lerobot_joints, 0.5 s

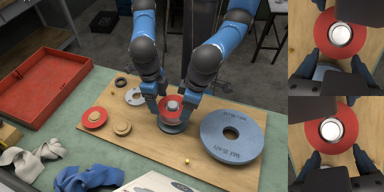R joints -26 21 84 9 -101 -66, 510 26 963, -1 16 -99, 100 7 0, 73. L joints -7 12 97 10 -107 -75, 502 127 965, 1 -16 -99, -100 -8 0, 73. Torso joints 802. Base. Camera 912 224 1526, -55 -35 -76, -43 90 -10
{"right_j1.pos": -25.5, "right_j2.pos": 20.7, "right_j3.pos": 83.8, "right_j4.pos": 8.7, "right_j5.pos": -101.0, "right_j6.pos": -66.3, "right_grip.pos": 77, "left_j1.pos": -7.1, "left_j2.pos": 11.8, "left_j3.pos": 96.8, "left_j4.pos": 9.7, "left_j5.pos": -106.6, "left_j6.pos": -75.4, "left_grip.pos": 77, "t1.pos": 801.9, "forward.pos": 0.0, "left.pos": 0.0, "turn_left.pos": 0.0}

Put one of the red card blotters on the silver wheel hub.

{"right_j1.pos": -25.8, "right_j2.pos": 20.2, "right_j3.pos": 80.5, "right_j4.pos": 9.2, "right_j5.pos": -97.0, "right_j6.pos": -66.8, "right_grip.pos": 77, "left_j1.pos": -7.1, "left_j2.pos": 11.1, "left_j3.pos": 93.7, "left_j4.pos": 10.1, "left_j5.pos": -102.7, "left_j6.pos": -76.2, "left_grip.pos": 77, "t1.pos": 801.9, "forward.pos": -0.1, "left.pos": -0.1, "turn_left.pos": 0.0}
